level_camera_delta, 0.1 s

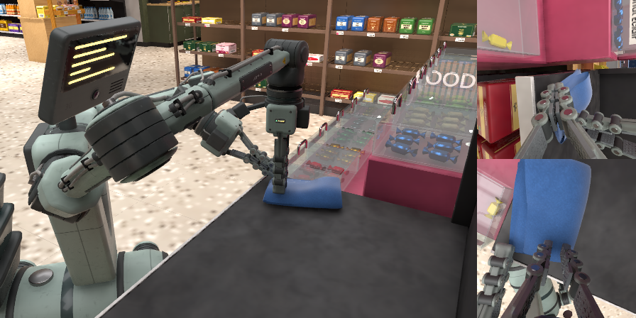R 78 361 689, -1 100 -3, -23 -3 -97, 16. L 71 376 772, 81 55 -20, 53 -84 -13, 0. Camera 1350, 0 41 91, 100 1 0

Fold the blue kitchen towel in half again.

R500500501500500500501 L500503500500500500501
